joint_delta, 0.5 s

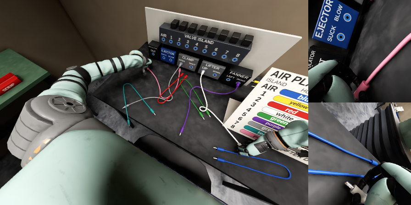R joints 92 74 -123 113 -60 52 29, 331 -255 11, 20 18 -96, -86 50 -9, 2, tips 14 29 90, 16 48 92, 5 38 53. L joints 37 61 -42 88 49 -55 36, 575 395 3, 14 32 -94, -97 25 -6, 2, tips 15 -28 90, 16 -48 92, 6 -37 53. Torso joints 275. Base. Head 30 56. Camera 101 36 536, 41 28 -87, 50 -87 -5

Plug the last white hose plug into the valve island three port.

R500500500500500500500498t502517489i503485491m500500500 L501499500493502501498498t503484492i503516489m500500500
